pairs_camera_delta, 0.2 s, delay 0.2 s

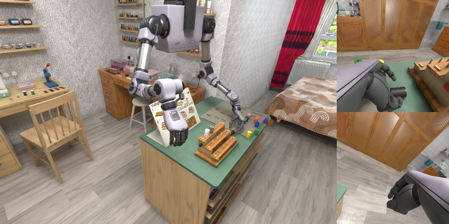R 44 118 709, -2 87 50, 49 44 -75, 3, tips 15 37 125, 21 56 125, 5 55 125, -12 57 122, -30 57 109. L 482 121 1269, -51 86 2, -73 -45 52, 26, tips 15 -17 124, 23 -74 126, 5 -44 74, -11 -40 66, -27 -37 59. Base. Camera 1510, 2 -87 -49

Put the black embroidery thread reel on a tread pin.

R: position x=+0 y=+0 z=+0 grip=+1 thumb thumb_x=-1 thumb_y=+1 thumb_z=-1 index index_x=+0 index_y=+0 index_z=+0 middle middle_x=+0 middle_y=+1 middle_z=+1 ring ring_x=+0 ring_y=+0 ring_z=+0 little little_x=+0 little_y=+0 little_z=+0 | L: position x=-6 y=+17 z=+6 rotation rx=+0.0 ry=+0.6 rz=+0.3 grip=-1 thumb thumb_x=-1 thumb_y=-2 thumb_z=+0 index index_x=+0 index_y=+0 index_z=+0 middle middle_x=+0 middle_y=+0 middle_z=+0 ring ring_x=+0 ring_y=+0 ring_z=+0 little little_x=+0 little_y=+0 little_z=+0 | base forward=+0 left=+0 turn_left=+0.0
